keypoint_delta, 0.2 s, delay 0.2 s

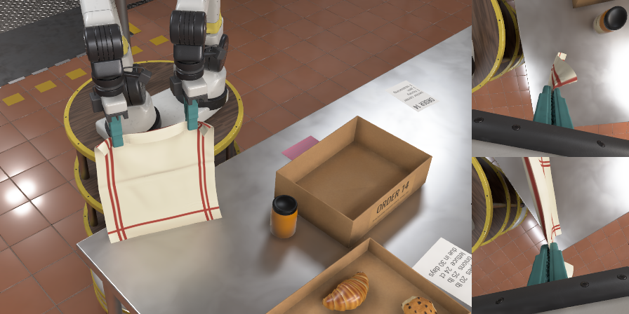R -264 980 1189, 0 100 -1, 36 -1 -93, 2. L -93 981 1257, 0 100 0, 37 0 -93, 3. Camera 1281, 1 65 76, 100 -1 0

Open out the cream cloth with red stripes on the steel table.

R470483544497500495501500507 L452483578502499507498499496
